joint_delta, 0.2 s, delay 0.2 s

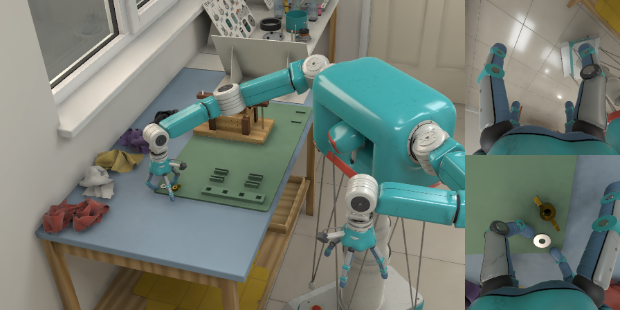R joints 65 41 -53 40 72 -83 11, 605 -395 8, 0 0 -100, 100 -3 0, 36, tips 0 -24 111, 96 0 108, 0 25 111, -93 0 111. L joints 66 92 -52 117 -77 93 -18, 384 397 216, 0 0 -100, 51 -86 0, 126, tips 0 73 123, 73 0 123, 0 -73 123, -73 0 123. Torso joints 403. Base. Camera 1036 1162 1224, -34 -75 -57, -89 45 -6

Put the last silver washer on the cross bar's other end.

R499498500496499503498501t500500500i500500500m500500500r497500497 L500499500499500500500500 B500500500
